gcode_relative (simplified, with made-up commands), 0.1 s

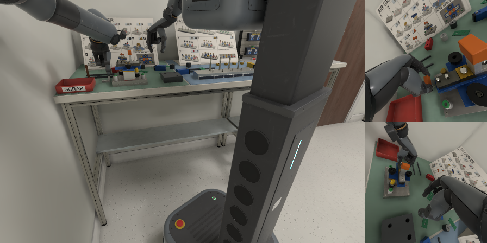R 509 -30 986, 0 0 -100, 88 48 1, 21, tips 17 21 124, 26 72 125, 6 44 75, -13 40 67. L 588 187 899, -1 0 -100, -98 20 1, 10, tips 17 -28 124, 25 -65 126, 6 -44 75, -13 -40 67. Base. Camera -278 454 1104, 68 -55 -48, -63 -78 1

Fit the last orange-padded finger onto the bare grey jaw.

T2 G91 G1 X0.0 Y0.0 Z0.0 A0.0 B0.0 C0.0 S0.0
T2 M100 (thumb) 0.4 -6.6 -1.4
T2 M100 (index) -0.7 6.8 -1.9
T2 M100 (middle) 0.0 0.0 -1.5
T2 M100 (ring) 0.0 0.0 -1.1
